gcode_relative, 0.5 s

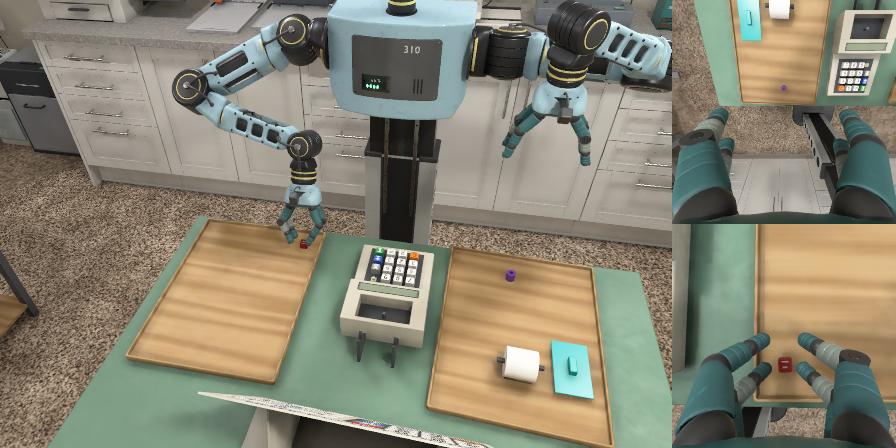R 340 -179 52, 42 2 -91, 4 -100 0, 28, tips 19 -22 131, 19 22 131, -19 22 131, -19 -22 131. L 357 313 370, 0 0 -100, 0 -100 0, 112, tips 19 66 131, 19 -66 131, -19 -66 131, -19 66 131. Base. Camera 1225 159 909, -73 -20 -66, -24 97 -4

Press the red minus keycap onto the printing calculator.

T1 G91 G1 X-1.0 Y-1.5 Z-15.3 A0.0 B0.1 C0.5 S27.8
